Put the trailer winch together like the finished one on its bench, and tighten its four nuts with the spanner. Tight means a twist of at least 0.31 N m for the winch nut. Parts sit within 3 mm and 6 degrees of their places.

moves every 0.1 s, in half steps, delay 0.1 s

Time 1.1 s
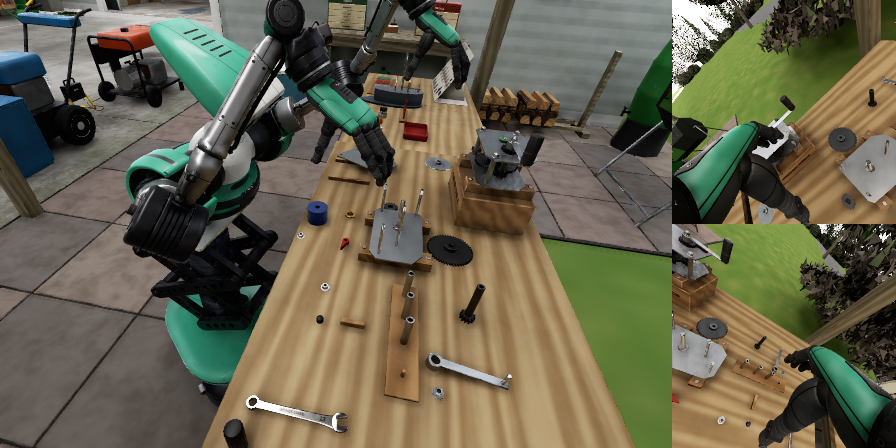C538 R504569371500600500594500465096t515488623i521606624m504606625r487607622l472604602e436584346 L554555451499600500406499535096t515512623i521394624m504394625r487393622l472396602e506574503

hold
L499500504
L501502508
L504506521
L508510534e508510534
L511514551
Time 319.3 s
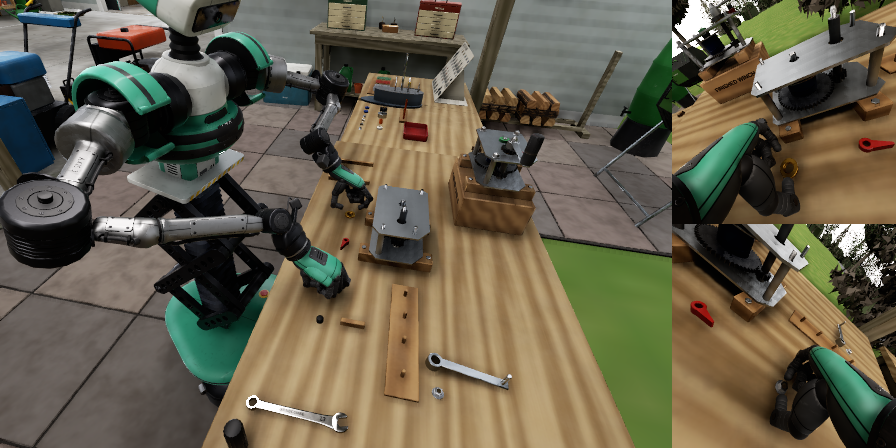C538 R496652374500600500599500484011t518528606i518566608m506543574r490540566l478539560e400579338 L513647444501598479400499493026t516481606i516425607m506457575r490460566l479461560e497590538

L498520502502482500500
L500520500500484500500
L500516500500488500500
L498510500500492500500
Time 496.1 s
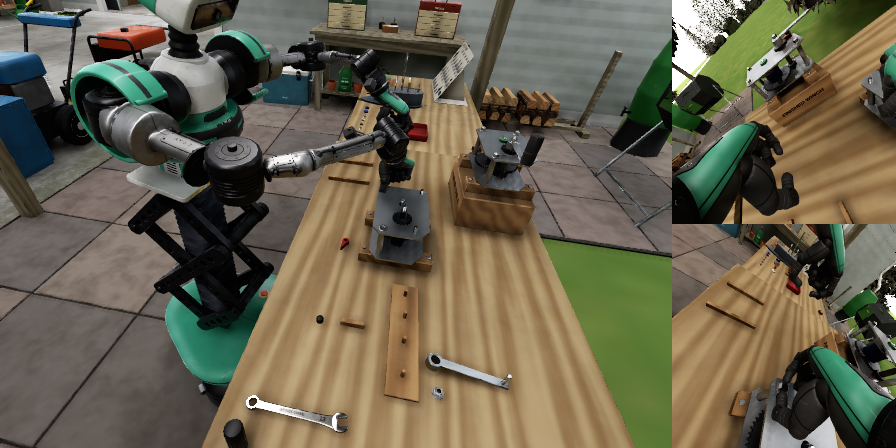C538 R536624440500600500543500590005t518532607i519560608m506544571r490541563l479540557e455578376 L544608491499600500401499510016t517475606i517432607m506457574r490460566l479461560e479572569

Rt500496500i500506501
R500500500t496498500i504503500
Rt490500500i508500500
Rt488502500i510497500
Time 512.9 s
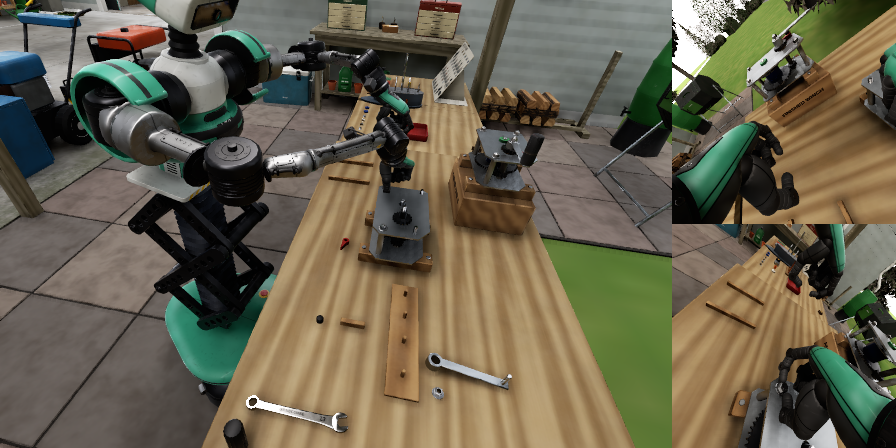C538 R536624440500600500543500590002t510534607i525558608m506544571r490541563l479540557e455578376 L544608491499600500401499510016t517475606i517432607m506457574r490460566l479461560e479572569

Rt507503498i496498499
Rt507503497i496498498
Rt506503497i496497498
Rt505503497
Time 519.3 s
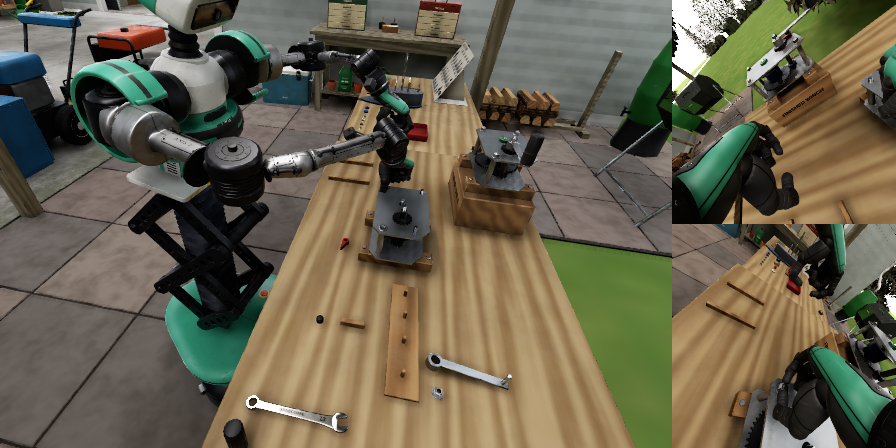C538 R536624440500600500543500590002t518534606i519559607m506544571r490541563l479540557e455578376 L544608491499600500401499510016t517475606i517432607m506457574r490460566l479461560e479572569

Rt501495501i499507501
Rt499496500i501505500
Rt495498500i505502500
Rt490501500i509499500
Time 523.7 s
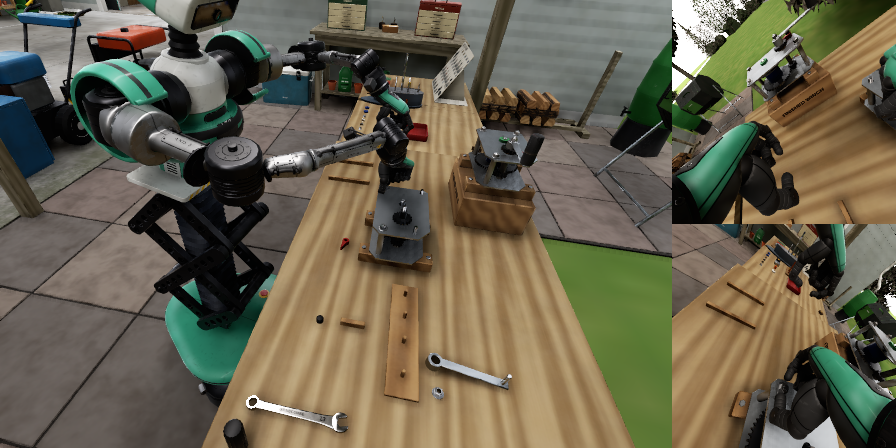C538 R536624440500600500543500590012t518529607i518566608m506544571r490541563l479540557e455578377 L544608491499600500401499510016t517475606i517432607m506457574r490460566l479461560e479572569

hold
Ri499500500
Rt499499500i499501500m500500502r500500502l500500501
Rt499498500m500499503r500499503l500500502
Rt499502500i500498500l500499502
Rt500505500i501495500
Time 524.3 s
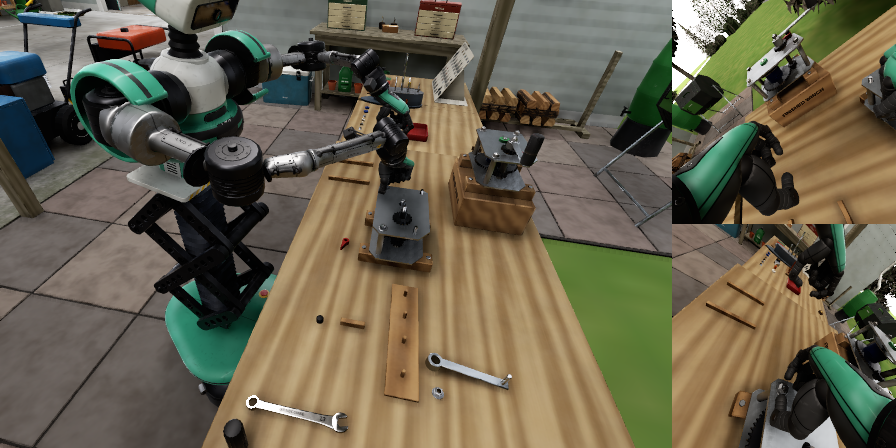C538 R536624440500600500543500590013t517527607i517567608m506544574r490541566l479540559e455578377 L544608491499600500401499510016t517475606i517432607m506457574r490460566l479461560e479572569

hold
Ri500495500
Ri500495500
Rt500501500i500495500
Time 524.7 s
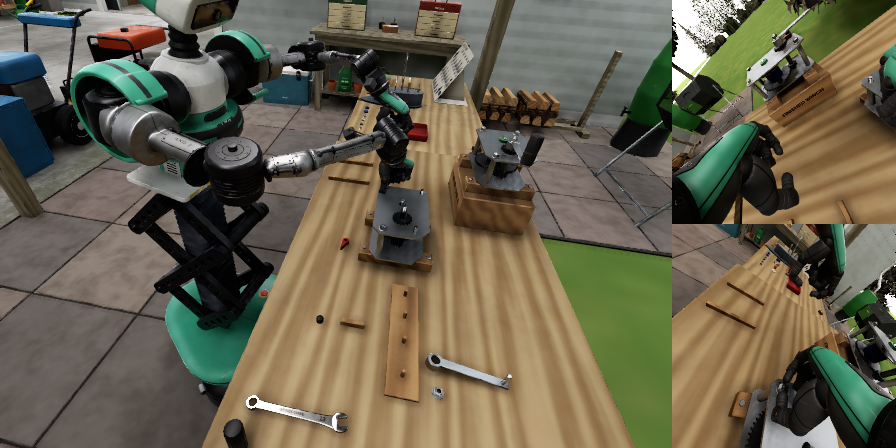C538 R536624440500600500543500590005t518532607i518561608m506543574r490540566l479539560e455578377 L544608491499600500401499510016t517475606i517432607m506457574r490460566l479461560e479572569

Rt500497500i501495500
Rt500499499i500499499
Rt500502498i500498498m500500499r500500499l500500499
Rt500505498i500497498m500500497r500500497l501500497
R498500500
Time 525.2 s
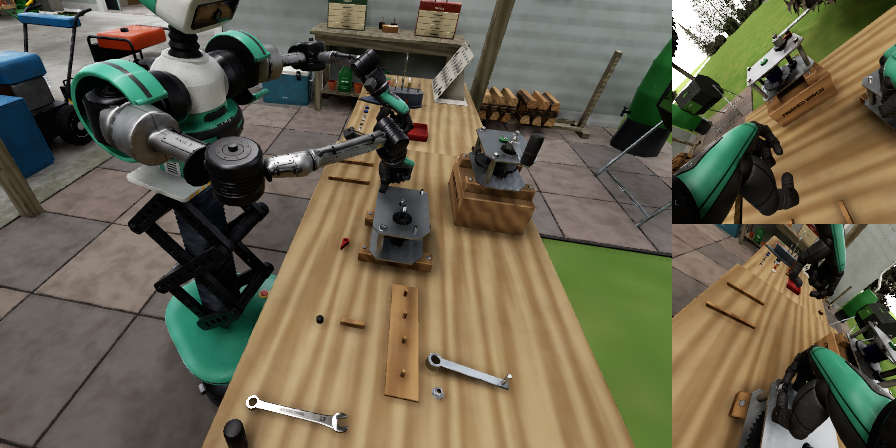C538 R536624440500600500543500590003t517533606i518558607m507543573r490540565l479539558e455578377 L544608491499600500401499510016t517475606i517432607m506457574r490460566l479461560e479572569

Ri501496498m500500497r500500497l501500497
Rm500500497r500500497l500500497
Rm500500497r500500497
Rm500500497r500500497l500501498
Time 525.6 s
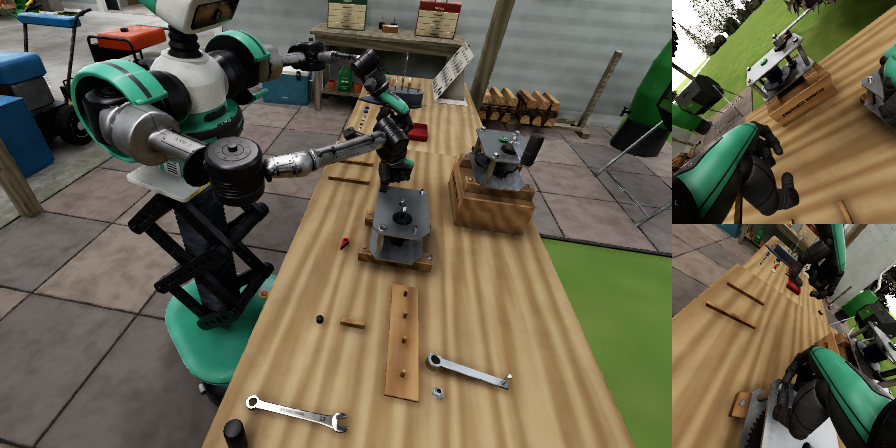C538 R536624440500600500543500590002t517534606i519558608m507543569r490540561l479539555e455578376 L544608491499600500401499510016t517475606i517432607m506457574r490460566l479461560e479572569

hold
Rm500500497r500501498l500501499
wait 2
Rm500501499r500501499l500501499
hold
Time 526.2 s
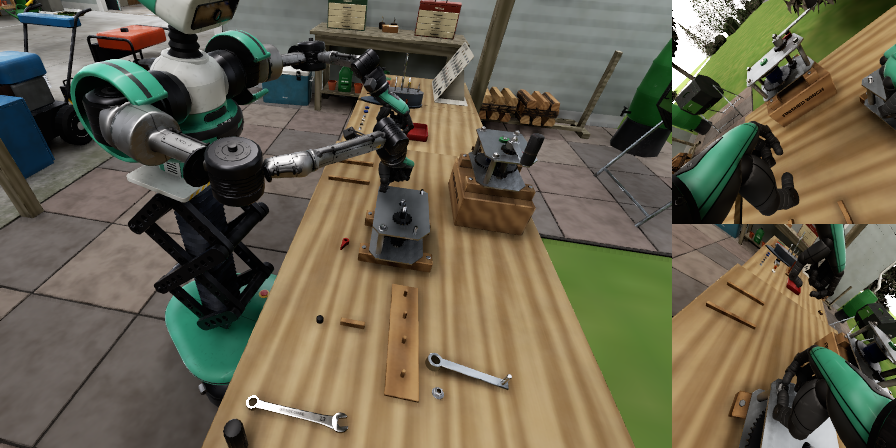C538 R536624440500600500543500590002t517534606i519558608m507544565r490541558l479541552e455578376 L544608491499600500401499510016t517475606i517432607m506457574r490460566l479461560e479572569

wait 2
Rt500503499i500498499m500500501r500500501l500500501
Rt500499500i500504500m500500502r500500502
Rt500498500i501505500m500500503r500499503l500499502
Rt497498500i504503500m500500503l501499502
Rt493500500i507500500r500500502l501499502
Rt490502500i508497500m500500502r500500502
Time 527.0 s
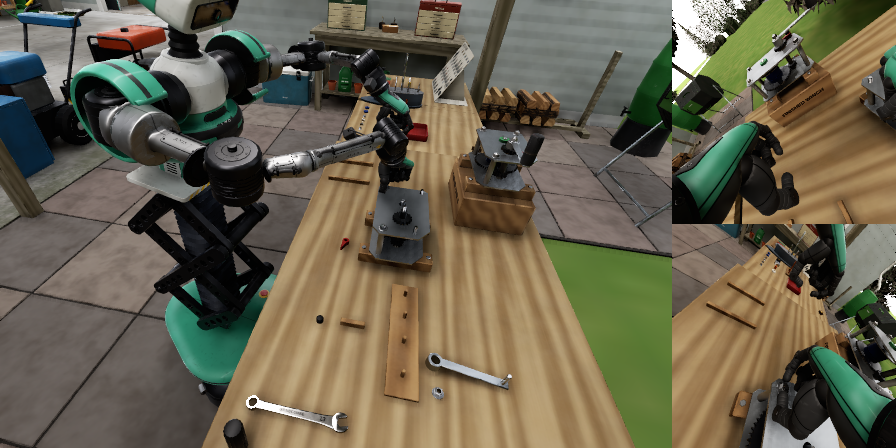C538 R536624440500600500543500590006t517532606i520562608m507544568r490541561l478540554e455578376 L544608491499600500401499510016t517475606i517432607m506457574r490460566l479461560e479572569

Ri506496500l500500501
Rt497504500i502495500m500500502l500500501
Rt503505499i498494499r500500501l500500501
Rt505507499i496493498l500500501
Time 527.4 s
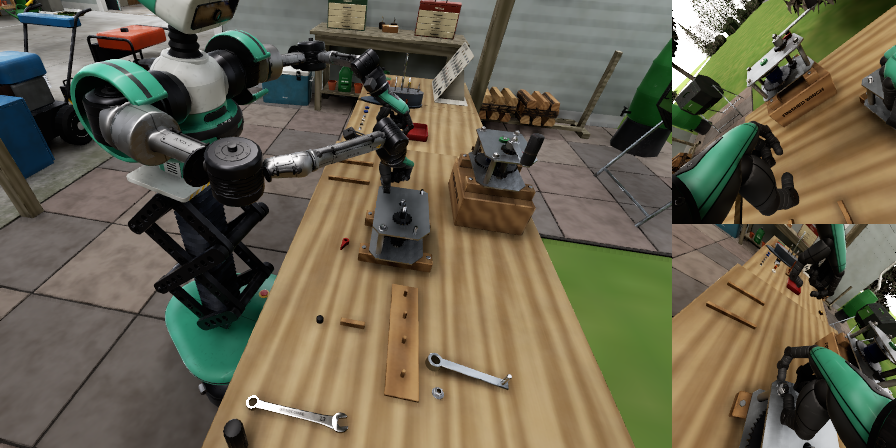C538 R536624440500600500543500590001t507535606i528557608m507544570r490541563l479540556e455578376 L544608491499600500401499510016t517475606i517432607m506457574r490460566l479461560e479572569

Rt506505499i496494498r500500501
Rm500500501
Rt506504498i495495497r500500501l500500501
Rt506504497
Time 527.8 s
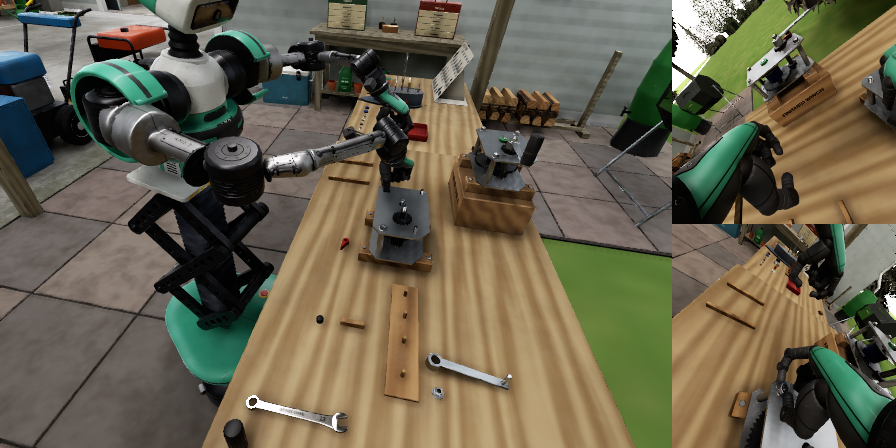C538 R536624440500600500543500590000t509536607i527557609m507544571r490541564l479540557e455578376 L544608491499600500401499510016t517475606i517432607m506457574r490460566l479461560e479572569

Rt507504497i495495496
Rt507505497i496494496
Rt507505497i496494496
Ri497493496
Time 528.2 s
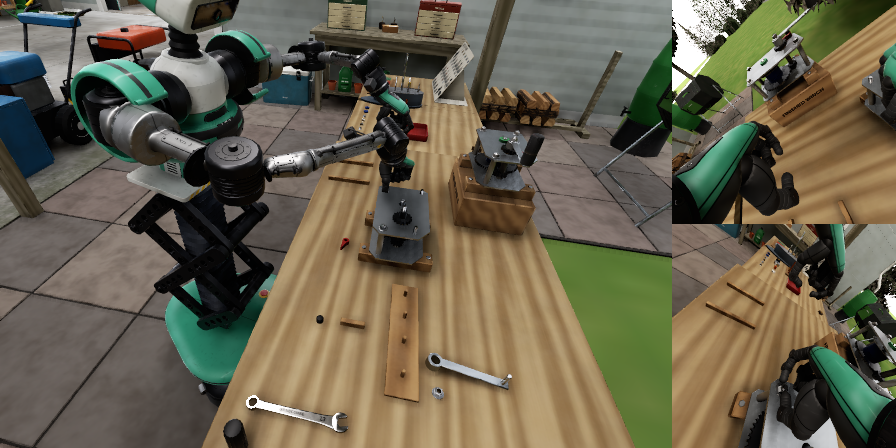C538 R536624440500600500543500590003t513534607i523560609m507544571r490541564l479540558e455578377 L544608491499600500401499510016t517475606i517432607m506457574r490460566l479461560e479572569

Rt505506497
Rt503500499i499498498
Rt502499499i499501498
Rt501498499i499503499
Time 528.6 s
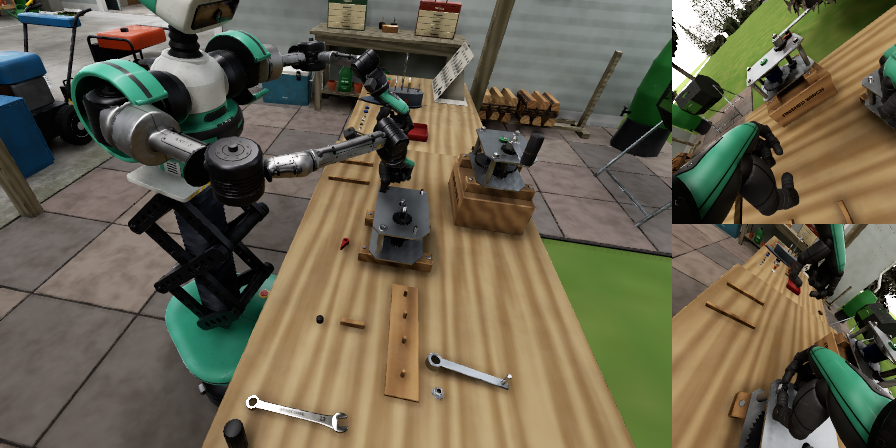C538 R536624440500600500543500590004t518533606i518560609m507544571r490541564l479540558e455578377 L544608491499600500401499510016t517475606i517432607m506457574r490460566l479461560e479572569

Rt498499499i502502499
Rt494500500i506500500
Rt490502500i509497500
Rt490502500i508496500
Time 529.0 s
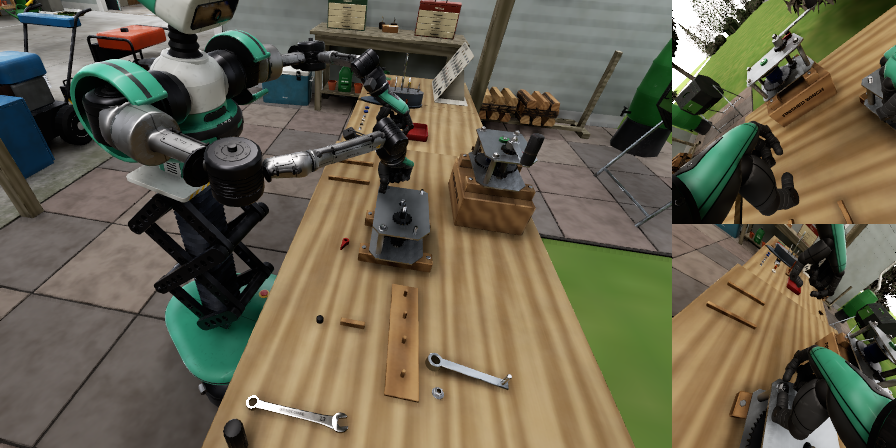C538 R536624440500600500543500590006t514532605i522562608m507544571r490541564l479540558e455578376 L544608491499600500401499510016t517475606i517432607m506457574r490460566l479461560e479572569

Rt495503500i504496499
Rt500505500i499495499
Rt504507499i496493498
Rt505507498i496493498
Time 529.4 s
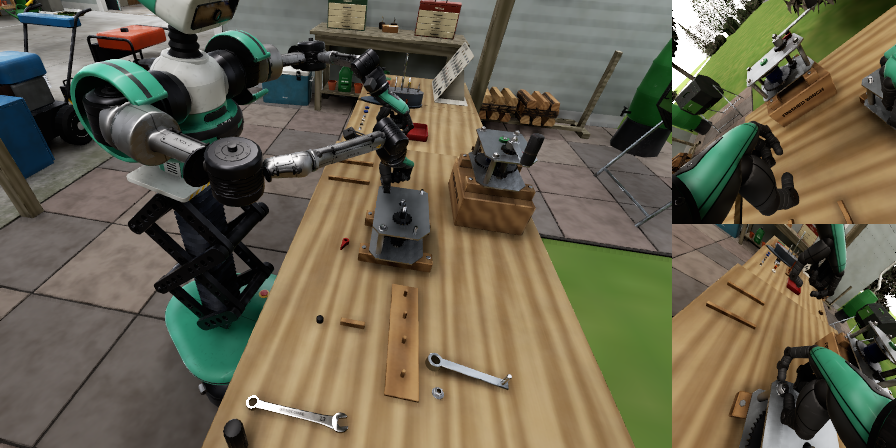C538 R536624440500600500543500590001t507535606i528557607m507544571r490541564l479540558e455578376 L544608491499600500401499510016t517475606i517432607m506457574r490460566l479461560e479572569

Rt505504499i497496499
Rt506504498
Ri496496498
Rt506504497i496496497
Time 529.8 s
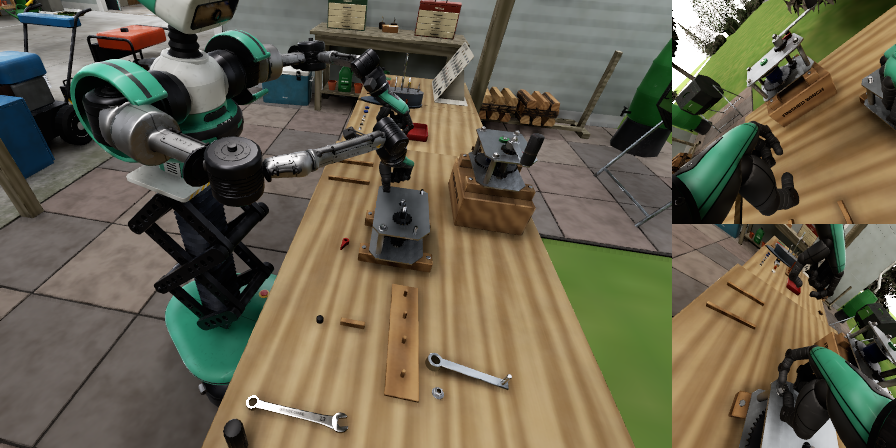C538 R536624440500600500543500590000t509536607i525556608m507544571r490541564l479540558e455578376 L544608491499600500401499510016t517475606i517432607m506457574r490460566l479461560e479572569

Rt507504497i496496497
Rt507505497i497496497
Rt506505497i497496497
Rt505505497
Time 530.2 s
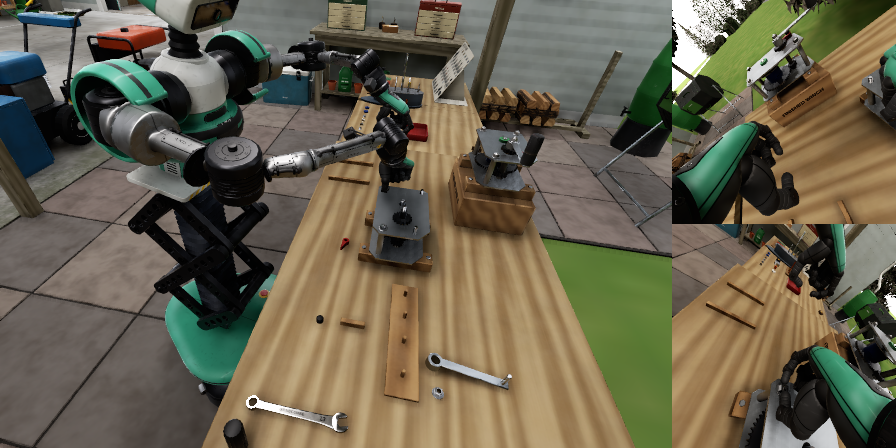C538 R536624440500600500543500590002t515534606i520558608m507544571r490541564l479540558e455578376 L544608491499600500401499510016t517475606i517432607m506457574r490460566l479461560e479572569

hold
R500500500t502499500i500502500
Rt502498500i500505500
Rt500498500
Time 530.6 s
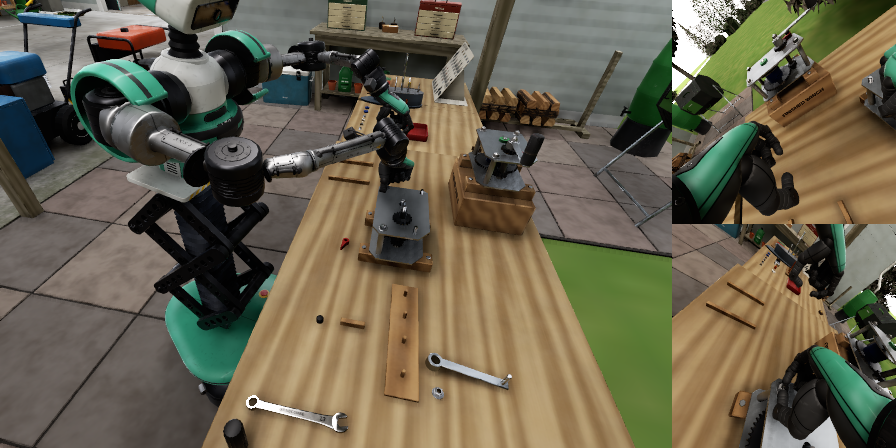C538 R536624440500600500543500590002t518534606i518559608m507544571r490541564l479540558e455578376 L544608491499600500401499510016t517475606i517432607m506457574r490460566l479461560e479572569

Rt496499499i504502500
Rt491500500i508498500
Rt489502500i509496500
Ri506496500
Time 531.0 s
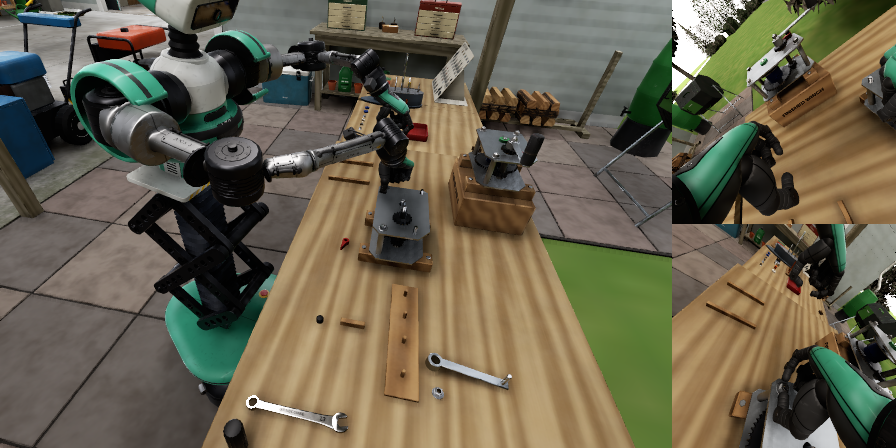C538 R536624440500600500543500590006t514532606i523562608m507544571r490541564l479540558e455578376 L544608491499600500401499510016t517475606i517432607m506457574r490460566l479461560e479572569

Rt498504499i501495499
Rt503506499i497494498
Rt505507499i496493498
Rt505505499
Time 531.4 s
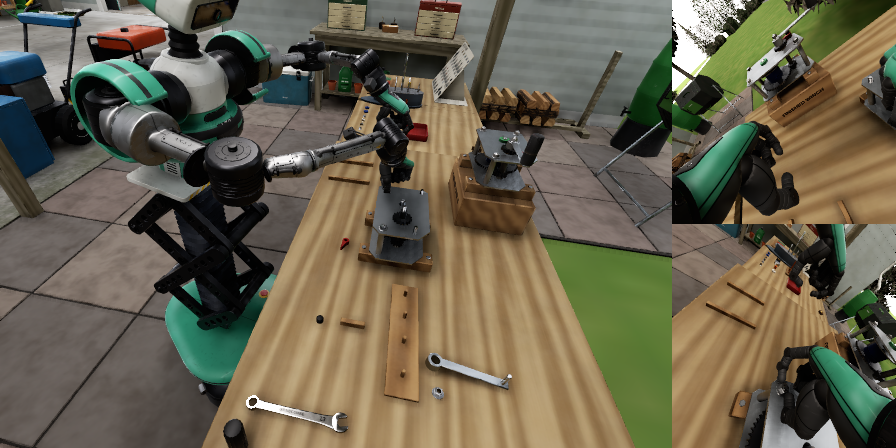C538 R536624440500600500543500590000t508536606i527555607m507544571r490541564l479540558e455578376 L544608491499600500401499510016t517475606i517432607m506457574r490460566l479461560e479572569

Rt505504499i497496499
Rt506504498i496497498
Rt507503498
Ri496496497
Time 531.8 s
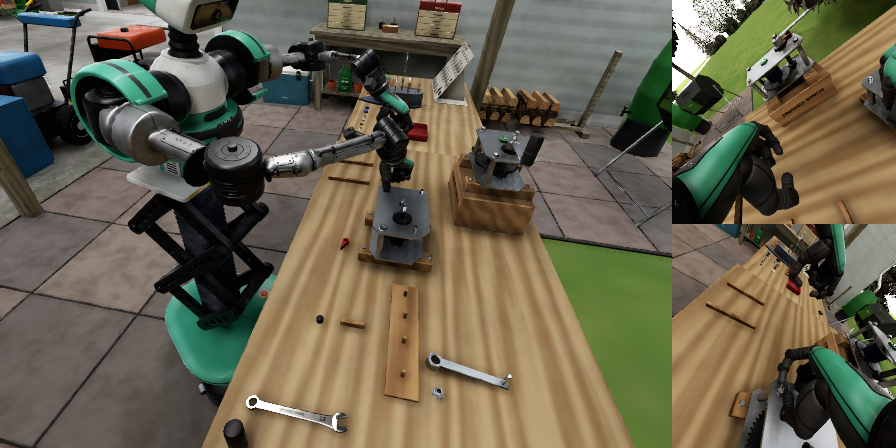C538 R536624440500600500543500590000t510536607i525556609m507544571r490541564l479540558e455578377 L544608491499600500401499510016t517475606i517432607m506457574r490460566l479461560e479572569

Rt507504497i496496497
Rt507504497i496496497
Rt507505497
Rt506505497
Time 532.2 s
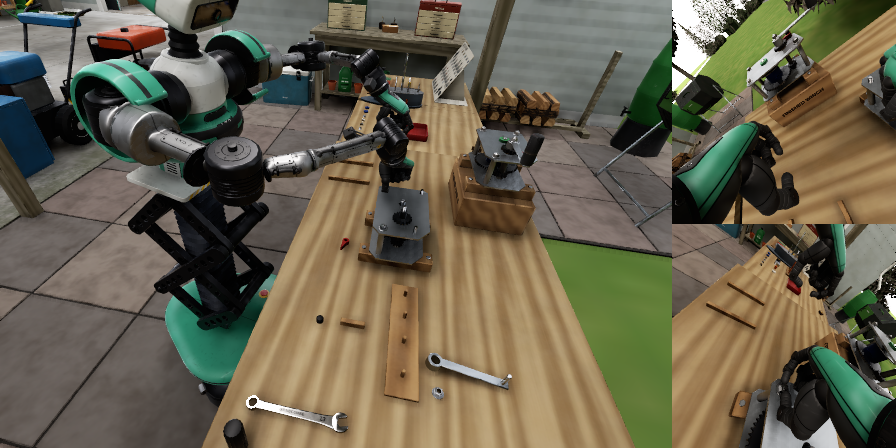C538 R536624440500600500543500590002t514535606i520558609m507544571r490541564l479540558e455578377 L544608491499600500401499510016t517475606i517432607m506457574r490460566l479461560e479572569

Rt504499499i499500499
Rt504498499i499503499
Ri499504500
Rt498499500i502503500
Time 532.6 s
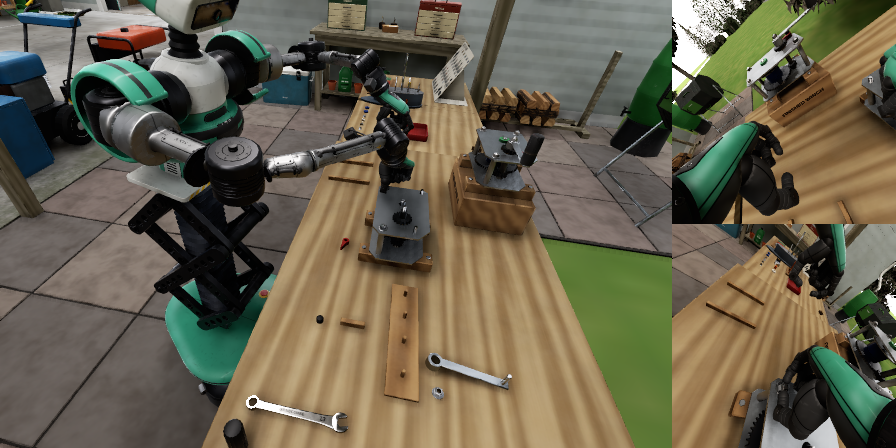C538 R536624440500600500543500590004t517533606i518560608m507544571r490541564l479540558e455578377 L544608491499600500401499510016t517475606i517432607m506457574r490460566l479461560e479572569

Rt493500500i507500500
R500498500t490501500i510497500
Rt491502500i508496500
Rt496503500i503495500
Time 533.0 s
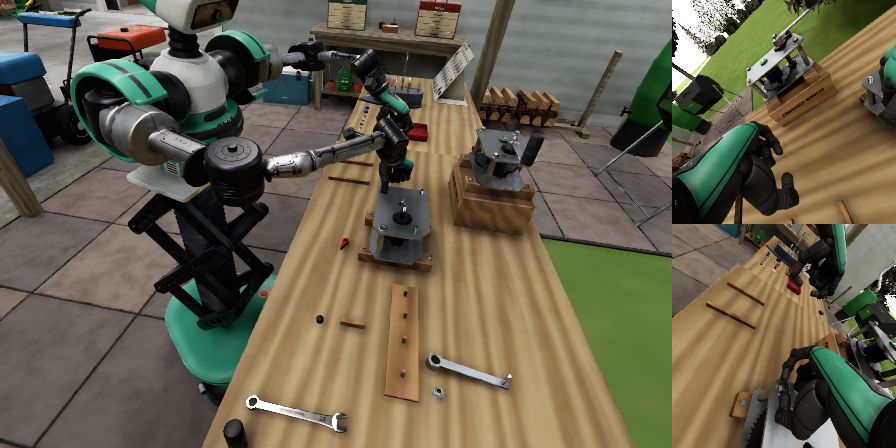C538 R536624440500600500543500590005t512532606i525561608m507544571r490541564l479540558e455578376 L544608491499600500401499510016t517475606i517432607m506457574r490460566l479461560e479572569

Rt501505500i498494499
Rt504507499i495493498
Rt505505499
hold
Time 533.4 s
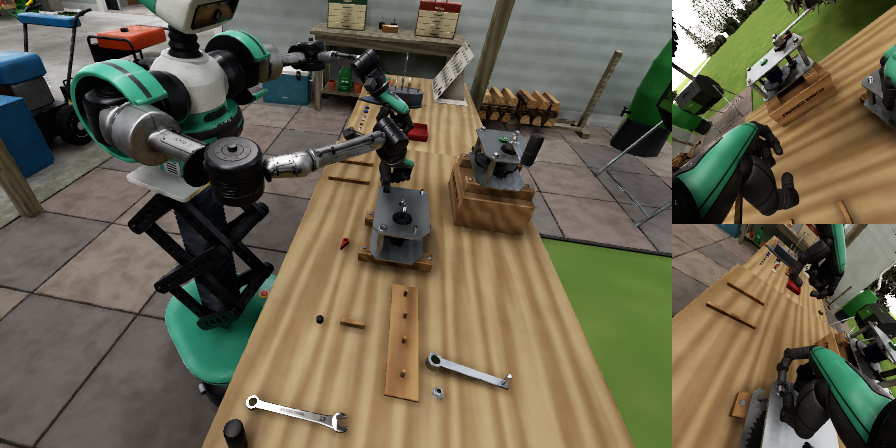C538 R536624440500600500543500590000t509536606i526555607m507544571r490541564l479540558e455578376 L544608491499600500401499510016t517475606i517432607m506457574r490460566l479461560e479572569

Rt505504498
Ri497497498
Rt506503498i496497498
Rt507503497i496497497
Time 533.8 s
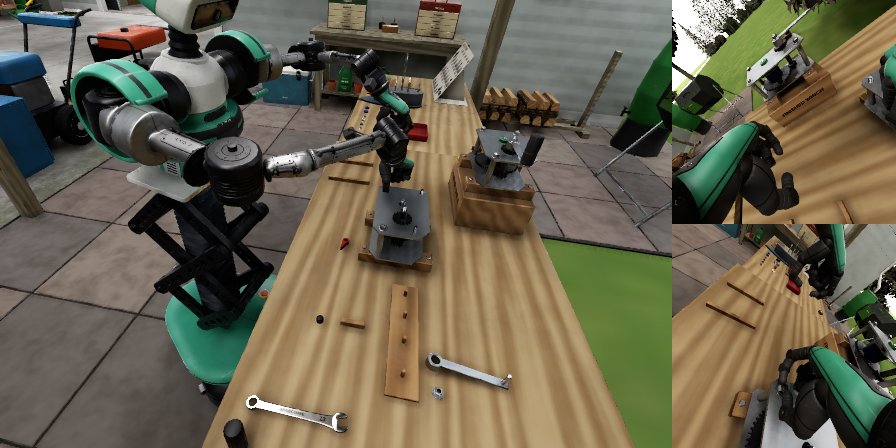C538 R536624440500600500543500590000t511536606i524556608m507544571r490541564l479540558e455578376 L544608491499600500401499510016t517475606i517432607m506457574r490460566l479461560e479572569

Rt507504497i496496497
Rt507504497
hold
Rt504499499i499499499
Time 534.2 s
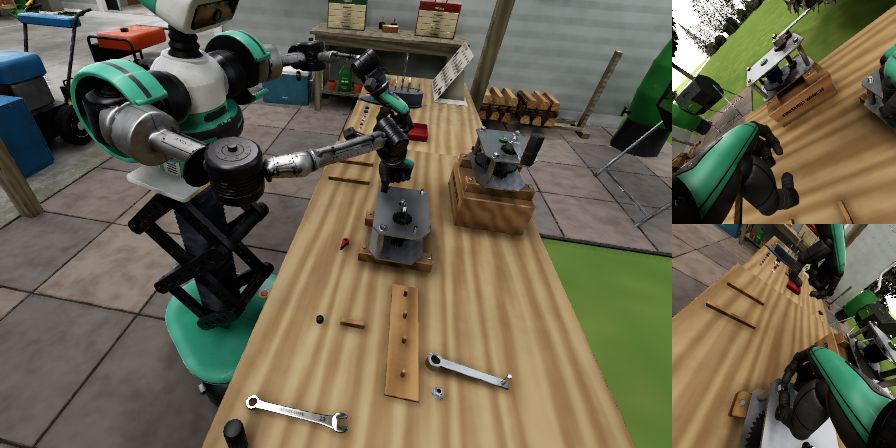C538 R536624440500600500543500590002t515534606i519559609m507544571r490541564l479540558e455578376 L544608491499600500401499510016t517475606i517432607m506457574r490460566l479461560e479572569

Rt503499499i499502499
Rt503498499i499504499
Rt500498500i501503500
R500498500t495499500i505501500
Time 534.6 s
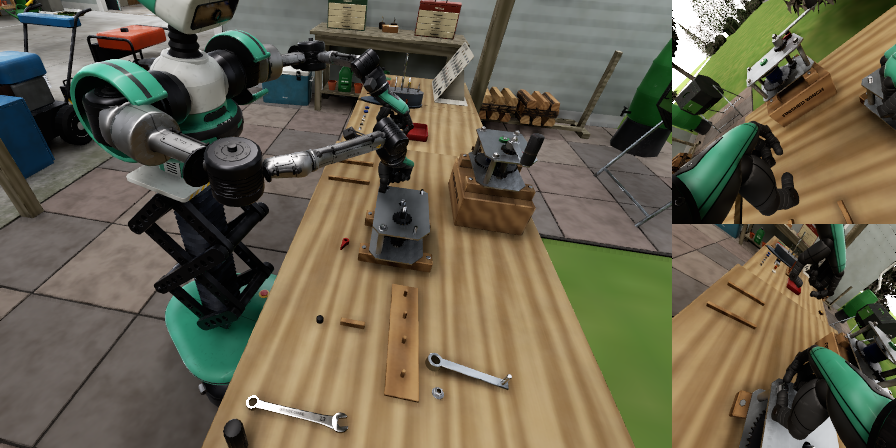C538 R536624440500600500543500590006t518532605i518562608m507544571r490541564l479540558e455578376 L544608491499600500401499510016t517475606i517432607m506457574r490460566l479461560e479572569

Rt491501500i509498500
Rt490502500i509496500
Rt494503500i505496500
Rt499504500i500495499
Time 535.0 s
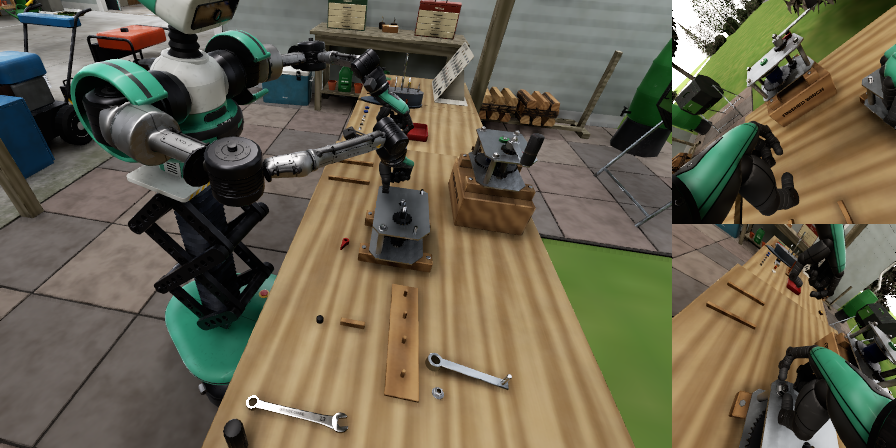C538 R536624440500600500543500590003t508533605i528559608m507544571r490541564l479540558e455578376 L544608491499600500401499510016t517475606i517432607m506457574r490460566l479461560e479572569

Rt503506499i496494498
Rt505507499i496493498
Rt505504499i497496499
hold
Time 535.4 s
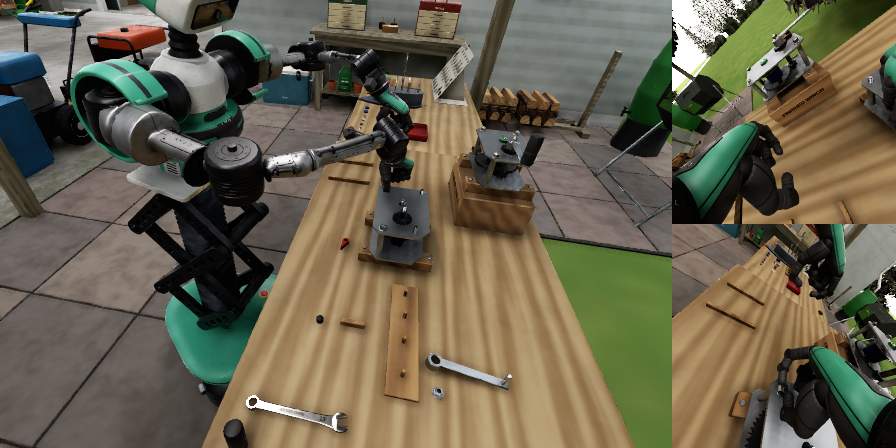C538 R536624440500600500543500590000t510537606i526555608m507544571r490541564l479540558e455578376 L544608491499600500401499510016t517475606i517432607m506457574r490460566l479461560e479572569

Rt505503498i497497498
Rt505503498i496497498
Rt506503498
Rt506504498i496496497
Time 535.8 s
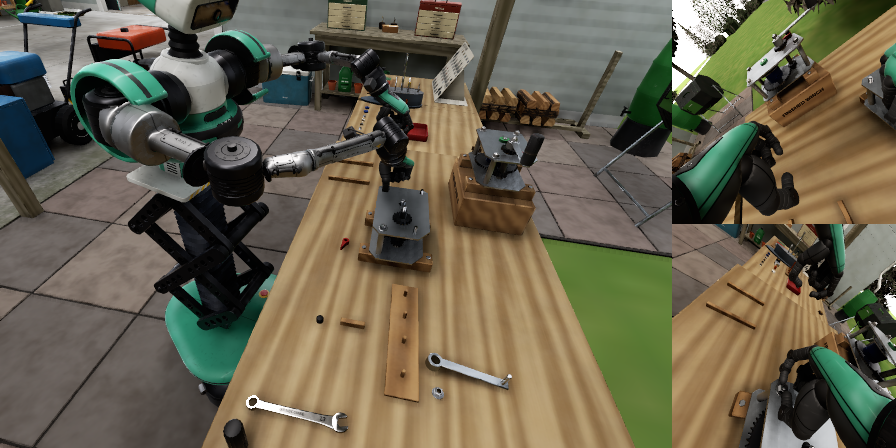C538 R536624440500600500543500590000t512535606i523557608m507544571r490541564l479540558e455578376 L544608491499600500401499510016t517475606i517432607m506457574r490460566l479461560e479572569

Rt507504497i497496497
Ri497495497
hold
Rt503499500i499500499
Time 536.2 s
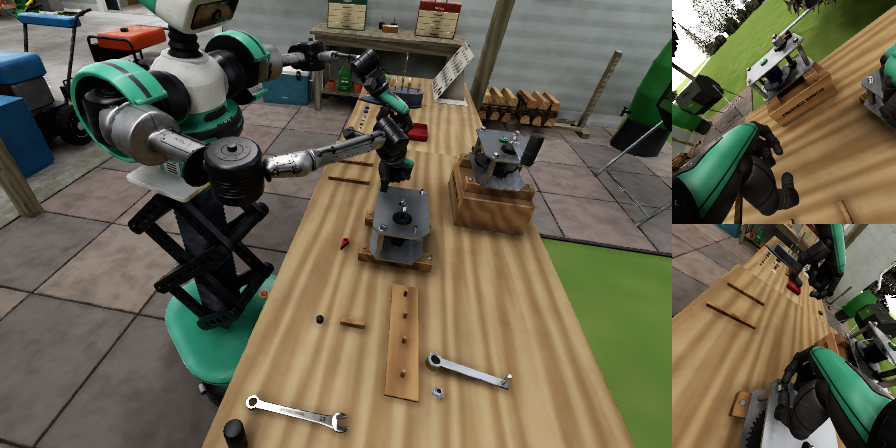C538 R536624440500600500543500590002t516535606i519559609m507544571r490541564l479540558e455578376 L544608491499600500401499510016t517475606i517432607m506457574r490460566l479461560e479572569

Rt503498500i500504499
Rt502497500
R500498502t497498500i503502500
Rt492500500i507499500
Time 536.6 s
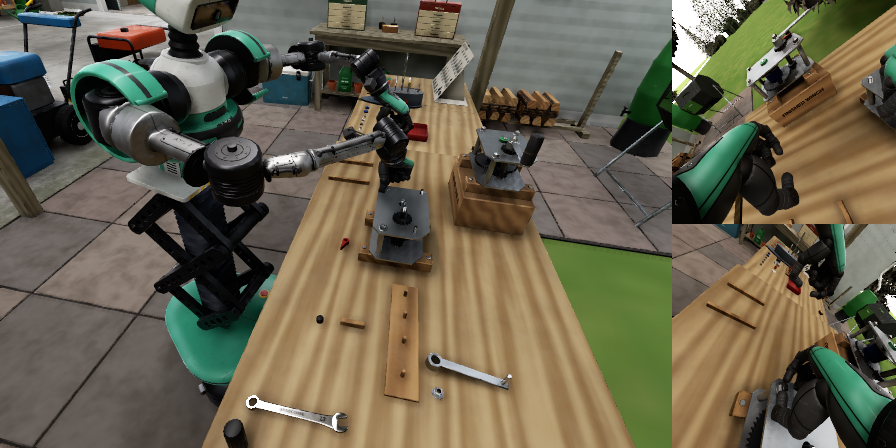C538 R536624440500600500543500590006t518532606i518562608m507544571r490541564l479540558e455578376 L544608491499600500401499510016t517475606i517432607m506457574r490460566l479461560e479572569

Rt489502500i509497500
Rt492503500i507496500
Rt497504499i502495499
Rt502506499i498494498
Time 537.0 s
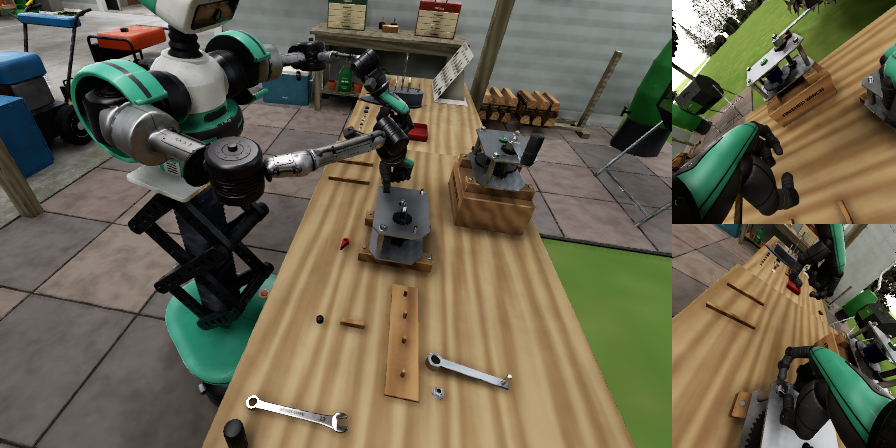C538 R536624440500600500543500590001t507535606i528558608m507544571r490541564l479540558e455578376 L544608491499600500401499510016t517475606i517432607m506457574r490460566l479461560e479572569

Rt505507499i496493498
hold
Rt505504499i497496499
hold
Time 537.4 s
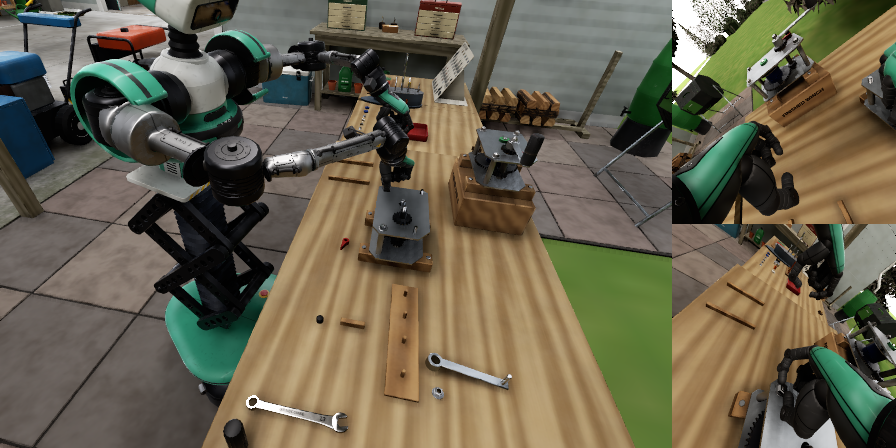C538 R536623440500600500543500590000t509537606i526555608m507544571r490541564l479540558e455578376 L544608491499600500401499510016t517475606i517432607m506457574r490460566l479461560e479572569

Rt505503498i497497498
Rt505503498
Rt506504498i497497498
Rt506504498
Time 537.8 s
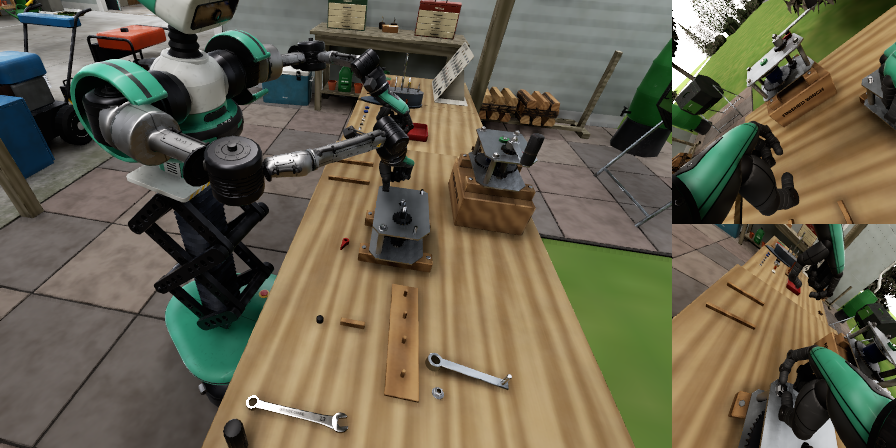C538 R536624440500600500543500590000t511536606i524556608m507544571r490541564l479540558e455578376 L544608491499600500401499510016t517475606i517432607m506457574r490460566l479461560e479572569

Ri497497497
hold
Rt502499499i499501499
Ri501503499
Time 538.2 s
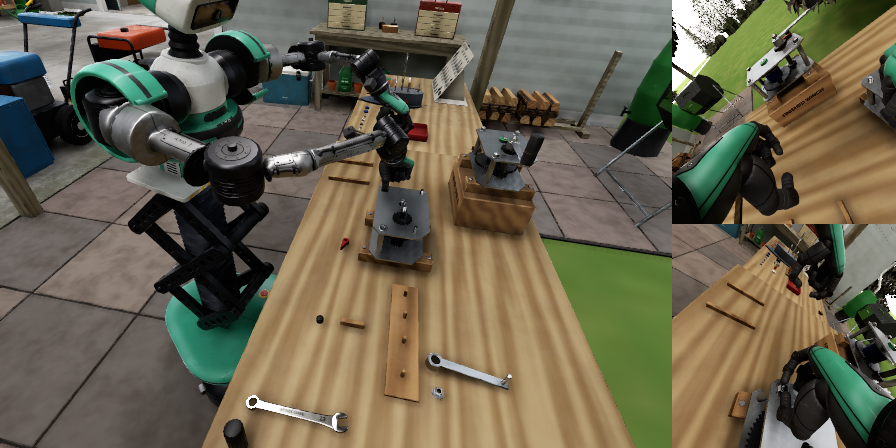C538 R536624440500600500543500590001t513535606i521558608m507544571r490541564l479540558e455578376 L544608491499600500401499510016t517475606i517432607m506457574r490460566l479461560e479572569

R500500500t501498499i502504500
Rt498498500i502503500
Rt496499500i504500500
Rt494501500i505498500
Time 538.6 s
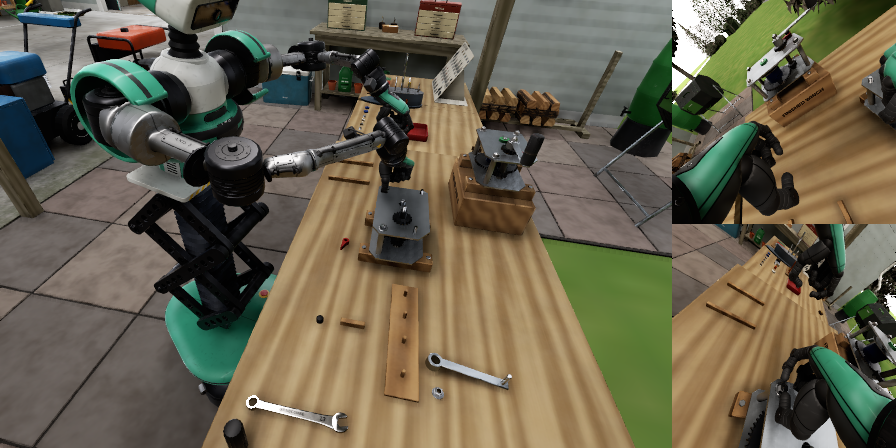C538 R536624440500600500543500590005t512532606i524561608m507544571r490541564l479540558e455578377 L544608491499600500401499510016t517475606i517432607m506457574r490460566l479461560e479572569

Rt494502500i505497500
Rt497503500i502497500
Rt501504499i499495499
Rt505506499i496493498
